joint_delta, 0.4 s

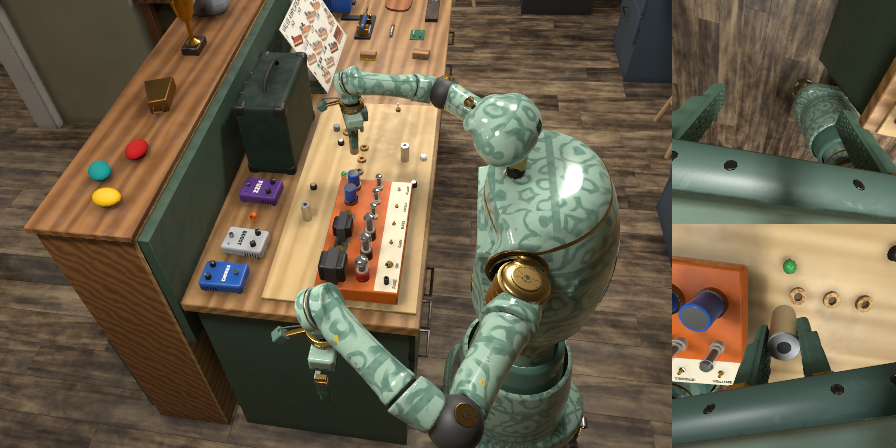R joints 80 58 -52 91 132 -141 -118, 526 -398 966, 1 -1 -100, 34 -94 2, 26. L joints 113 74 -81 108 152 -138 88, 440 400 1043, 0 0 -100, 0 -100 0, 110. Torso joints 255. Base. Camera 245 950 2079, 18 -66 -73, -98 -18 -8

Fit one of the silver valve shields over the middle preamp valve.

R664503346675638519608489 L501500500500501499501500 B500500500
